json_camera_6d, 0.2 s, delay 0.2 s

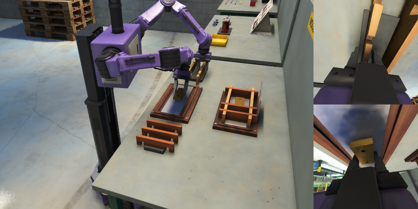R 128 -68 1408, -14 99 8, 94 16 -31, 46. L 299 -225 1664, 3 84 54, -94 -17 31, 40. Base. Camera 765, -3 -84 -55
{"right": {"position": [0.128, -0.068, 1.408], "rotation": [0.317, -0.034, 0.948, 0.937, 0.164, -0.307], "gripper": 0.046}, "left": {"position": [0.299, -0.225, 1.664], "rotation": [-0.349, 0.518, -0.781, -0.937, -0.167, 0.308], "gripper": 0.040}, "base": [0.000, 0.000, 0.000]}

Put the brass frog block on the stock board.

{"right": {"position": [0.129, -0.065, 1.409], "rotation": [0.317, -0.032, 0.948, 0.937, 0.166, -0.308], "gripper": 0.036}, "left": {"position": [0.300, -0.224, 1.664], "rotation": [-0.349, 0.518, -0.781, -0.937, -0.165, 0.309], "gripper": 0.040}, "base": [0.000, 0.000, 0.000]}
